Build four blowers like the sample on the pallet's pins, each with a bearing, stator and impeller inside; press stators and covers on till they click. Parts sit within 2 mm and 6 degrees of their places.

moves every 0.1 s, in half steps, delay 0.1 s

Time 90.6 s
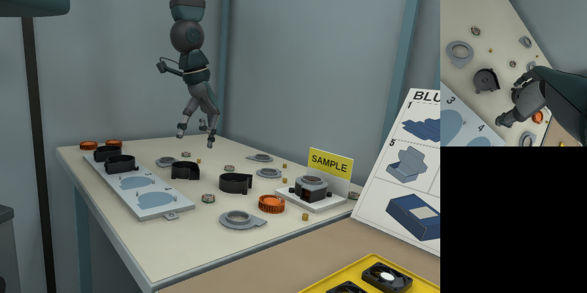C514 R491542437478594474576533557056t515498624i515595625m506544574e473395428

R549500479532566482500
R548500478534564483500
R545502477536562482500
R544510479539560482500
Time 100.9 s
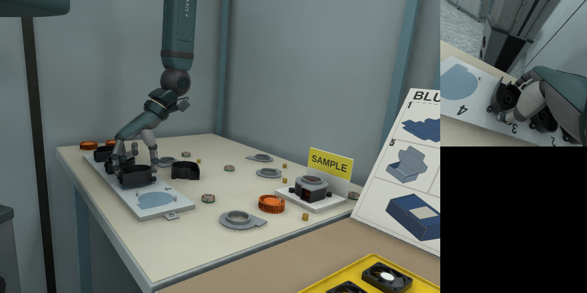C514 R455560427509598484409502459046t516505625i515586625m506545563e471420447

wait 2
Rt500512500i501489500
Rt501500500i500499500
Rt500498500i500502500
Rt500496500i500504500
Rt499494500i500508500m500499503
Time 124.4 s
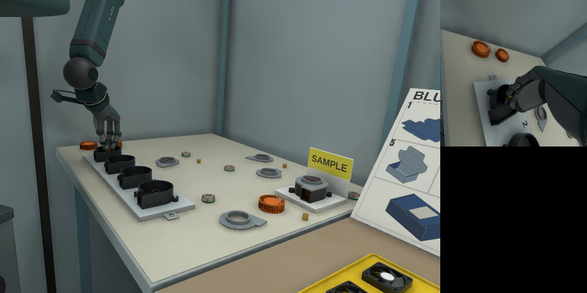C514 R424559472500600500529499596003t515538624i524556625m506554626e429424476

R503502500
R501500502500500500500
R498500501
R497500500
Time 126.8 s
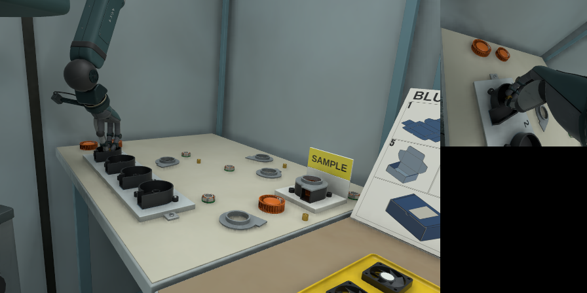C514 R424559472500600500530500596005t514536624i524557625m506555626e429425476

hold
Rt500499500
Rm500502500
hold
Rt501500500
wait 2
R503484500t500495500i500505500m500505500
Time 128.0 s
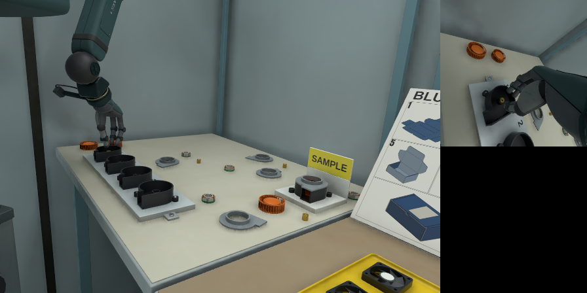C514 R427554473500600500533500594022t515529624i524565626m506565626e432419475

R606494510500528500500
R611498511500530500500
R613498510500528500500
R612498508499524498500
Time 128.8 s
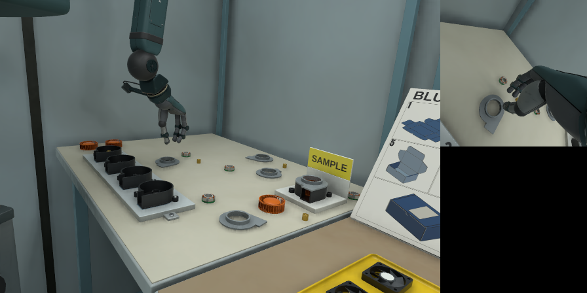C514 R472552478500600500567500574022t515528624i524565626m506565626e459411457

R577526504499512498500
R548530502
R523524501
R506514498
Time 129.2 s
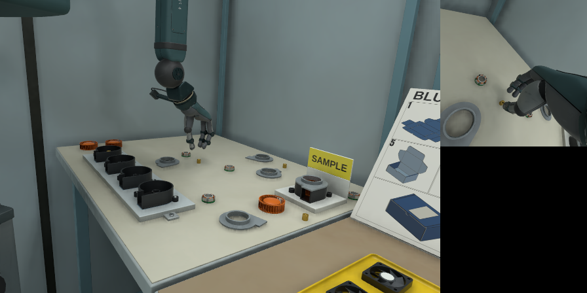C514 R489556480500600500573500568022t515528624i524565626m506565626e465416452

hold
hold
hold
hold
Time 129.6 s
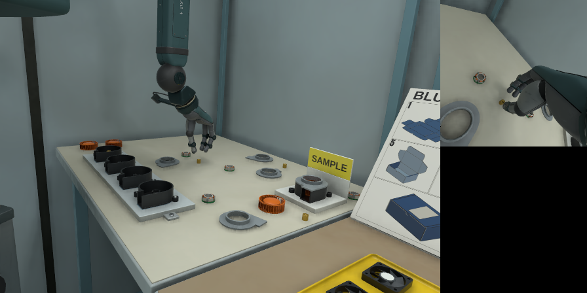C514 R490558479500600500573500568022t515528624i524565626m506565626e466418452

R502508499500502500500
R502518499
R502528499
R500532500
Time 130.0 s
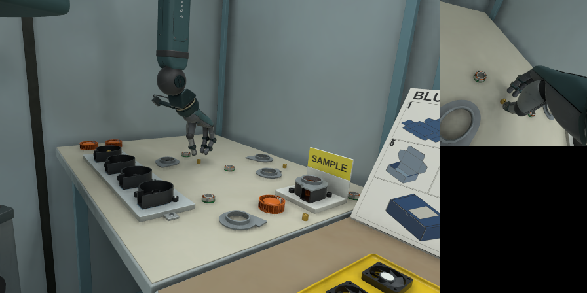C514 R490561479500600500574500568022t515528624i524565626m506565626e466420452

R500526500
R500518500
hold
hold
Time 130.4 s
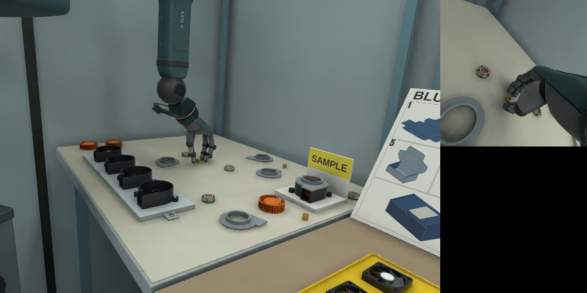C514 R490566479500600500574500568022t515528624i524565626m506565626e467425453

hold
Rt500505500i500494500m500494500
hold
Rt500505500i499494500m500494500
Rt500504500i499494500m500494500
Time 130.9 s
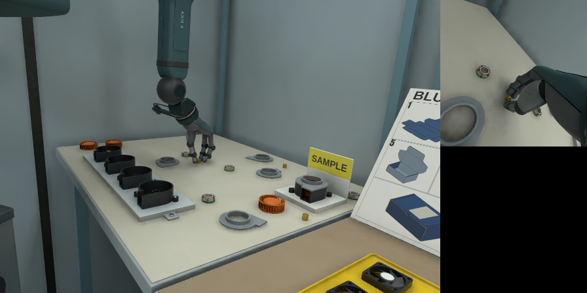C514 R490566479500600500574500568013t515532624i524560626m506560626e467426453

Rt500504500i500494500m500494500
Rt500504500i500494500m500494500
Rt500501500i500498499m500499499
Rt501505498i499497498m500499498
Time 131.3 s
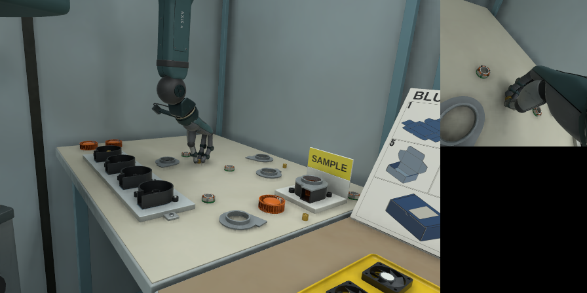C514 R490566479500600500574500568005t515535625i524555626m506554626e467426453

Rt501508497i499497498m500498498
hold
Ri499495499m500497499
Rm500496499
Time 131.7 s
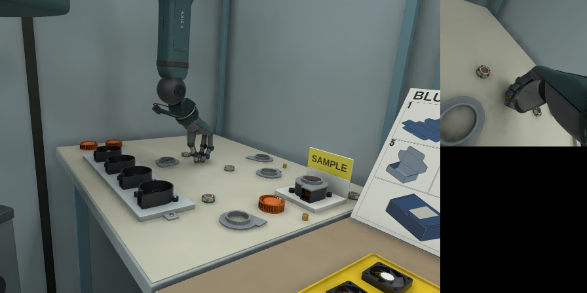C514 R490566479500600500574500568003t515537624i524555625m506555625e467426453

hold
hold
R500484500
R496466498500500500500
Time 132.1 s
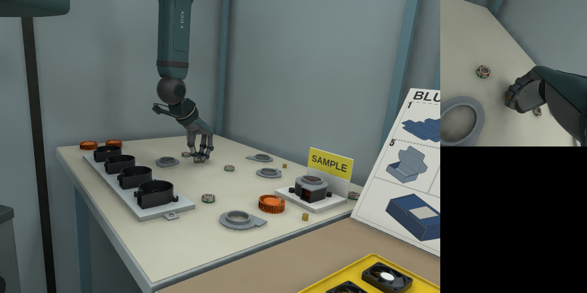C514 R490566479500600500574500568003t515536624i524554626m507554625e467426453

R483446490
R465436478500498500500
R439452463500496500500t501507498
R419478452500494500500
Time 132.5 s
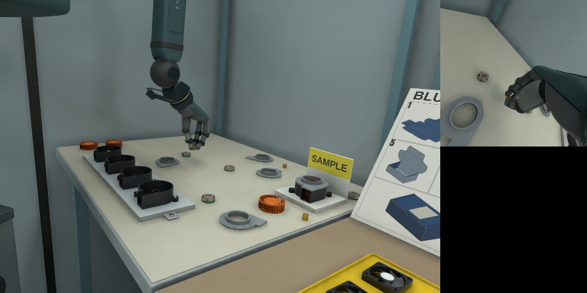C514 R485554476501600501573499568003t515536624i524554626m507554625e465415452

R408494448498492501500
R406500444498492501500
R403502444500492500500
R404502446500490500500
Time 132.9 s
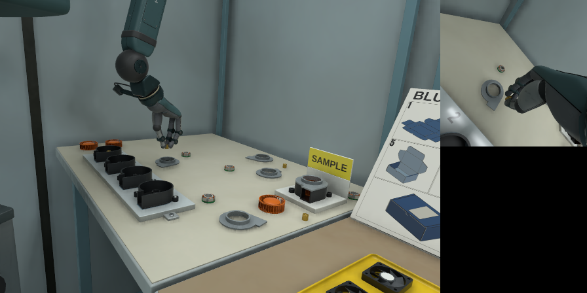C514 R465552464501600500569499572003t515536624i524554626m507554625e462413455

R407502446498488501500
R411504448498488501500
R426510459501490502500
R446516470501492502500
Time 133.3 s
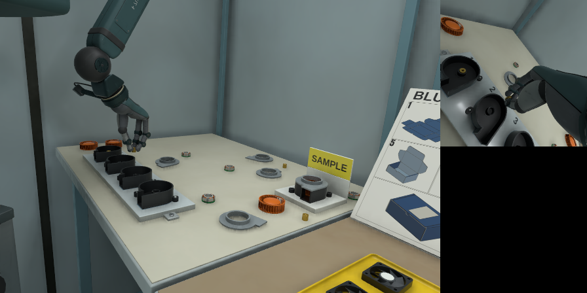C514 R445553452500600500562500578003t515536624i524554626m507554625e458421460

R471522484500494500500t502506499m500498499
R489524495t502505499i499496498
R497516500
hold
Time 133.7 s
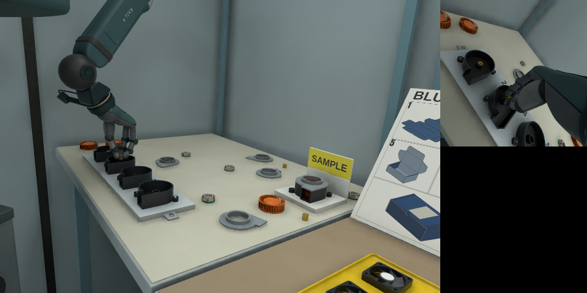C514 R440557449500600500560500580003t516536624i524554626m507554625e455431463

hold
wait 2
Rt501506498
hold
hold
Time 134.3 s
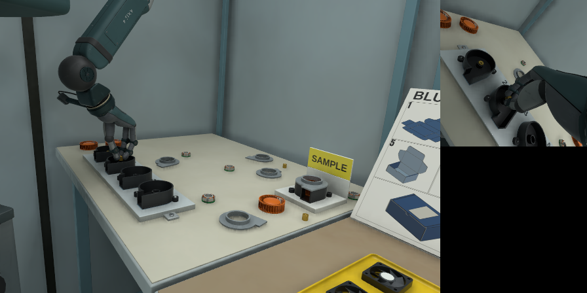C514 R440557449500600500560500580003t516536624i524554625m507554625e455432463

R501504502t501507498
R501508502
R500508500
R500506500
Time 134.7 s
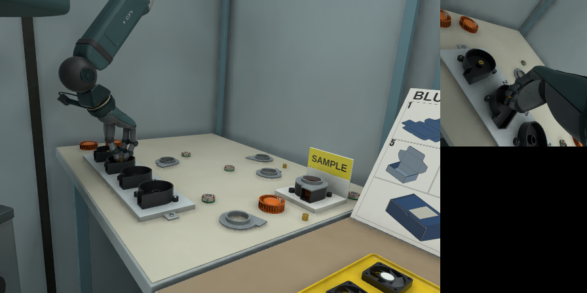C514 R440558449500600500560500580003t516536624i524554625m507554625e455432463

R503504500
R503502500
R501500502
R498500501t501508498
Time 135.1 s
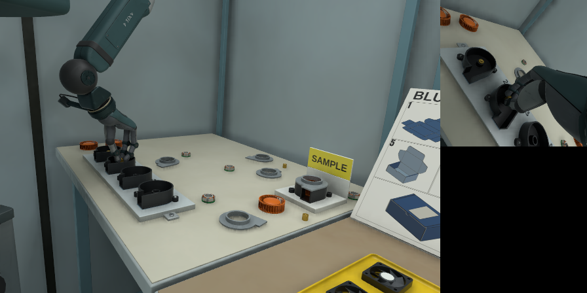C514 R440559449500600500560500580003t516536624i524554625m507554625e456433463

hold
R497500500
hold
R499500498
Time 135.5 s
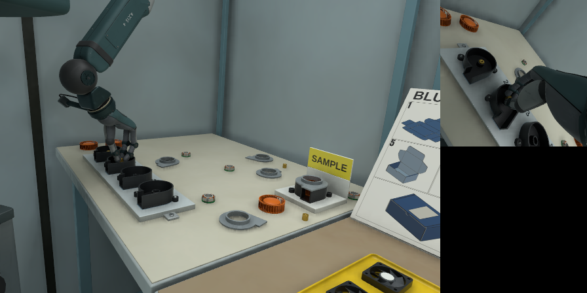C514 R440559450500600500560500580003t515537624i524554625m507554625e455433464

R500500497
R502500496500502500500
R503500498
R503500500
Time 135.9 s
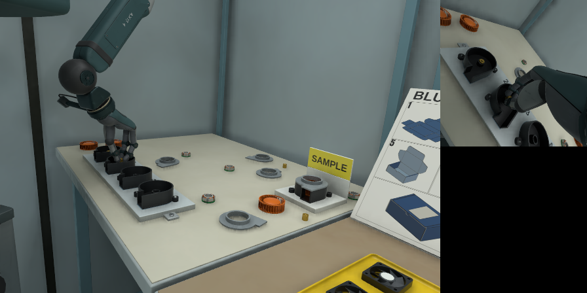C514 R440559449500600500560500580003t516537624i524555625m507554625e456433463

R502500503
hold
R498500501
R498502501
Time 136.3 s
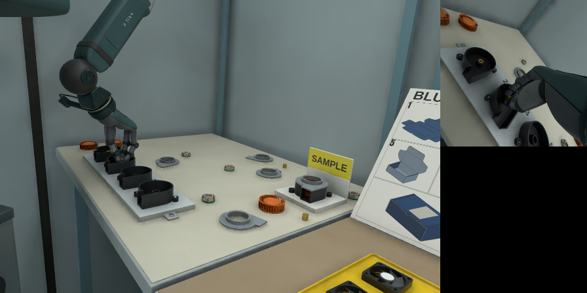C514 R440559449500600500560500580003t516537624i524555625m507554625e456433463

hold
hold
Rt501505498i499496499
Rt500502500i500499500m500499500
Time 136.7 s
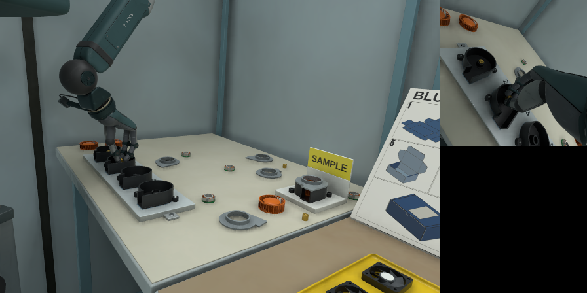C514 R440559449500600500560500580003t516537624i524555625m507554625e455433463

Rt500499500i500501500m500501500
Rt500497500i500503500m500504500
Rt500496500i500505500m500505500
hold
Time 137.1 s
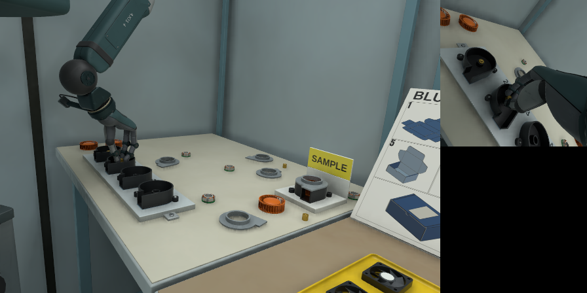C514 R440560449500600500560500580006t515535624i525556626m507555625e455433463

Rt500499500i500503500m500504500
hold
Rt500501500
R500500500
Rm500502501
hold
Rm500502501
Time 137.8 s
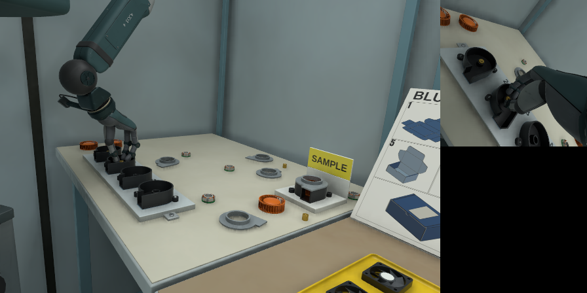C514 R440559449500600500560500580013t515533624i525561626m507560625e456434463

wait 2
R501486502t500495500i499505500m500507501
R507470503m499508500
R530464508500508500500m500504500
R557466514500514500500m500500499
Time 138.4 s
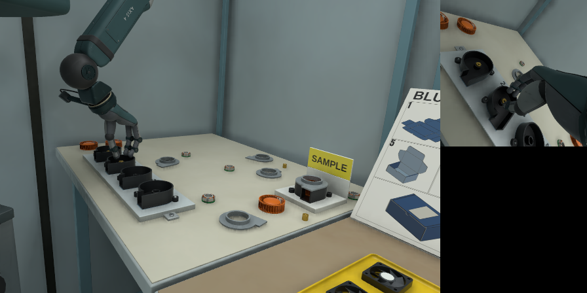C514 R442555450500600500561500579022t515529625i524565626m506567626e456430463

R580480519500518500500m500498500
R595492523500520500500
R601498524500520500500
R604498524500518500500
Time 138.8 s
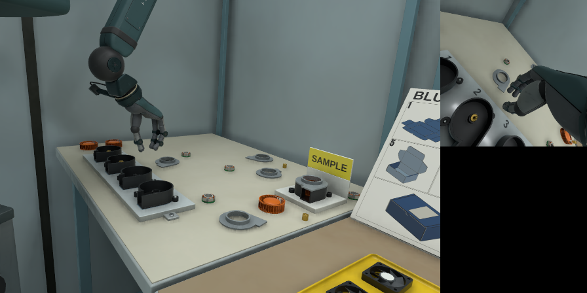C514 R459552455500600500572500570023t515528624i524565626m506566626e463418455

R605498523500516500500
R605498523500514500500
R602498523499512498500
R602500523499510498500
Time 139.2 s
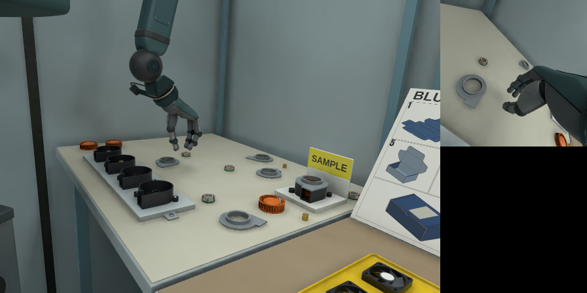C514 R482552460500600500579500561023t515528624i524565626m506565626e469412446

R602498523500510500500
R601498524500510500500
R602498523502508499500
R602498523500508497500
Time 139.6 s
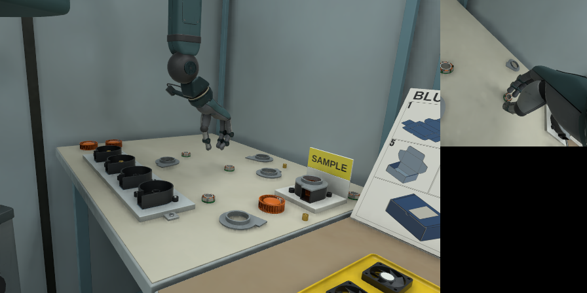C514 R504552466500600500584500555023t515528624i524565626m506565626e473411441

R602498523500506500500
R601500524500506500500
R601500524502506499500
R600498522502506499500
